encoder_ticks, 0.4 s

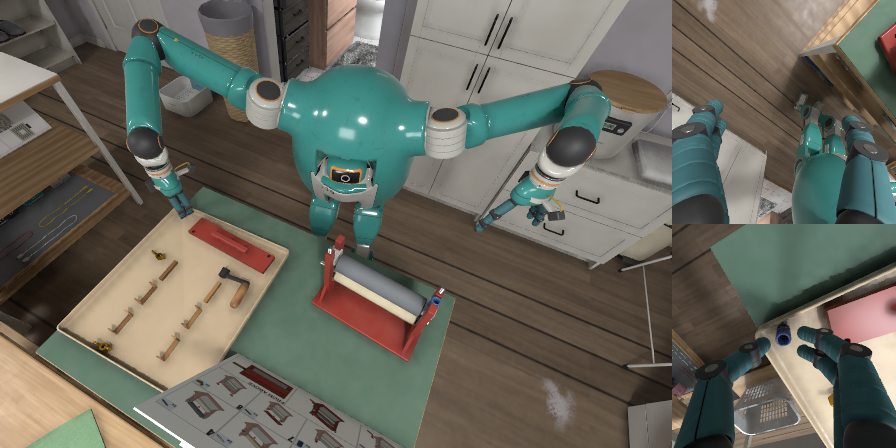R joints 98 125 -92 131 98 -70 -30, 299 -447 41, 0 0 -100, 57 82 0, 29, tips 0 -24 146, 12 23 147, -12 22 147. L joints 113 137 -73 136 -62 98 -38, 240 420 182, 0 0 -100, 42 -91 0, 126, tips 0 75 145, 12 -74 147, -12 -74 147. Torso joints 427. Base. Camera 777 82 782, -58 -9 -81, -21 98 5
3161,3473,997,3541,3168,1254,1711,29,0,-24,146,12,23,147,-12,22,147,3338,3606,1212,3596,1345,3161,1613,126,0,75,145,12,-74,147,-12,-74,147,427,0,0,2048

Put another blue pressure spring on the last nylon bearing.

3159,3471,995,3541,3165,1259,1712,27,0,-19,147,12,20,148,-12,27,147,3338,3606,1212,3596,1345,3161,1613,126,0,75,145,12,-74,147,-12,-74,147,427,0,0,2048
